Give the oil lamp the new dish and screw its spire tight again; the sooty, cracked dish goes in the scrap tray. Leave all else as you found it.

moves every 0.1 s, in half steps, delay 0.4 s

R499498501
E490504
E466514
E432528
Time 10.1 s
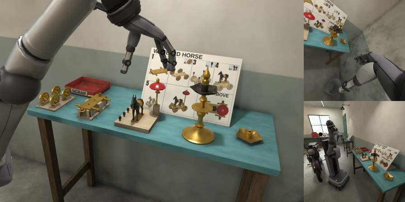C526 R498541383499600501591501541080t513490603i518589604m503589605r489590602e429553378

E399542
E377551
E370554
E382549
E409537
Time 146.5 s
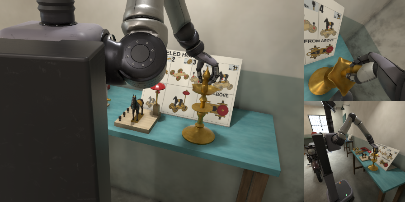C526 R553580467500600502599500490017t512524605i518553605m504556606r489550603e500485422

hold
hold
R500498496499518498500
R500498496499538498500
R500498496499554498500
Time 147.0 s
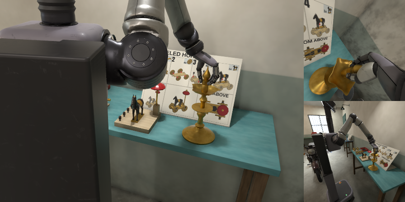C526 R554580467500600502598501482017t512525604i518553605m504556606r489550603e500485423

R500498496498556501500
R500498496498540501500
R498498496
hold
Rt505517495
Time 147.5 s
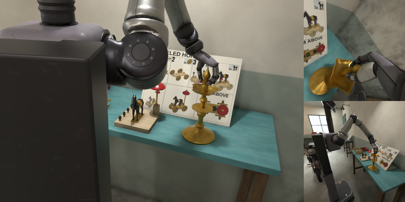C526 R554580467501600502593500462017t512525604i518554605m504556606r489550603e500488426

hold
R498498496500500500500
hold
hold
hold
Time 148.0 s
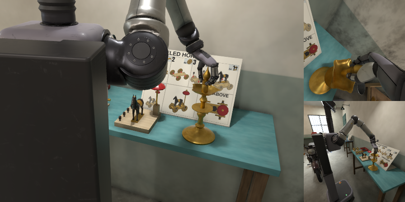C526 R555580466500600501586501450017t512525604i518554605m504557606r489550603e501489427

R498498496499512498500
R500498496499526498500
R500498496499538498500
R500498496500540500500e518518514
R498498496498528501500
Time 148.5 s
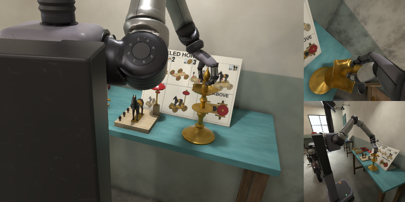C526 R554580466500600502586501449017t512525604i518554605m504557606r489550603e501489427

Rt506517494
hold
hold
R498498496500500500500
hold
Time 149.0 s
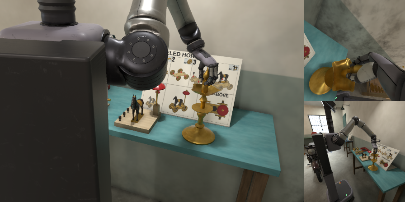C526 R555580466501600501573501431018t511525604i518553605m504557606r489550603e503492429

hold
hold
hold
Rt507517494m499492497
hold
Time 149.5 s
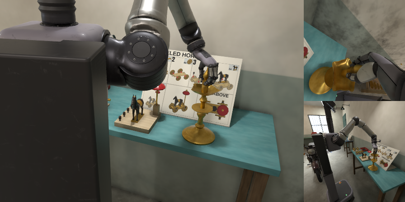C526 R555580466500600501572501430017t512525604i518553605m504557606r489550603e503492429

hold
Rt502516495i500493498
Rt497512497
hold
Rt495511496m501492498
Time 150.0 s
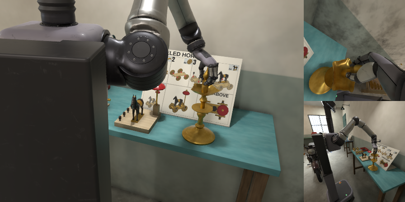C526 R555580466500600501572501430014t518528603i518553605m502556605r489550603e504492430

hold
hold
Rt494512496
hold
hold
hold
Rt493512496
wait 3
Rt493512496i499496499m501491497r500498499
hold
hold
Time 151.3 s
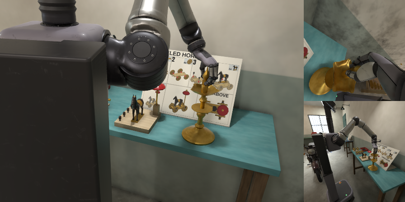C526 R555580466500600501572501430011t516529604i518550604m502556606r489549602e504492430

Rt492512495i500497499
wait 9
Rt492512495i500499500m502490496r501497499
hold
hold
hold
hold
hold
hold
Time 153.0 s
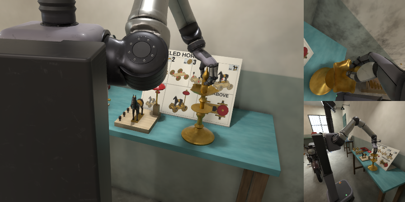C526 R555580466500600501571501430011t515528604i518549604m504556606r489550602e504492430

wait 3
R496498497500500500500t495509497i500500499m500493498r500498499
Rt498503499i500501500m500498499r500499500
R495498498500502500500t500499500m500501500r500501500
Rt500498500i500502501m500502500r500502500
R496498500500502500500t499497500i500504500m500503500r500504500
R497494499t499495500i500505500m500504500r500506500
R497478499t498486500i500516500m500511499r500514500
R497456499502496499500t498483500i500519501m500513499r500519500
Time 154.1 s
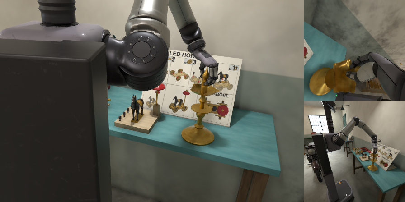C526 R555580465500600501571500429014t515527604i518550604m504557606r489551603e504492430

R497428499t499486500r500513500
R496406497m500504500r500508499
R500396487t500497500i499502500m500501500e493456454
R502402468e493452445
R511428432e495448436
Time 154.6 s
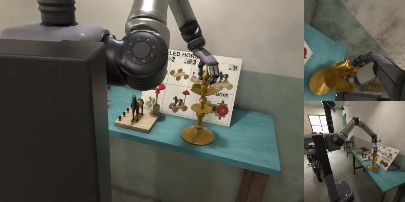C526 R555576466500600501571501430044t513512604i518568605m504570605r489568603e503490427

R519456397e494448427
R526476374e493450421
R530484365e494456419
R525486383
R517490412
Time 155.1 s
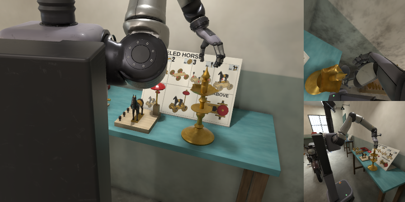C526 R556558460501600502572501430052t513507604i517572605m504572605r489573602e501480416

R509494449e487490477
R502496477497500499500
hold
hold
hold
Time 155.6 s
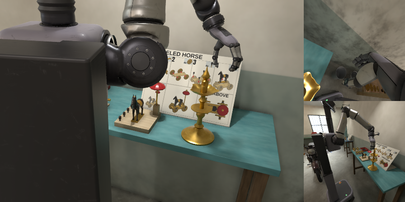C526 R561555437500600502572501430052t513507604i517572605m504572605r489573602e499473403

hold
hold
hold
hold
hold
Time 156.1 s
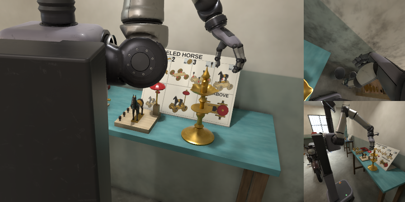C526 R562555435501600501572500430052t513507604i517572605m504572605r489573602e498473403

hold
hold
hold
hold
hold
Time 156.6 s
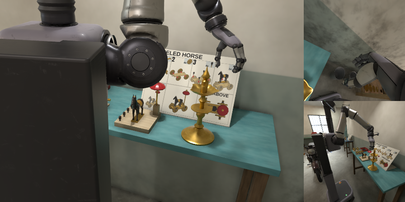C526 R562555435501600501572500430052t513507604i517572605m504572605r489573602e498473403

hold
hold
hold
hold
hold
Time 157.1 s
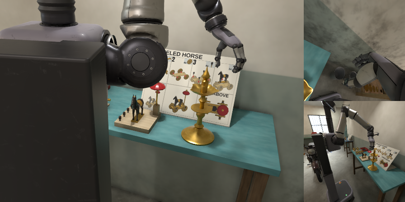C526 R562555435501600501572500430052t513507604i517572605m504572605r489573602e498473403

done
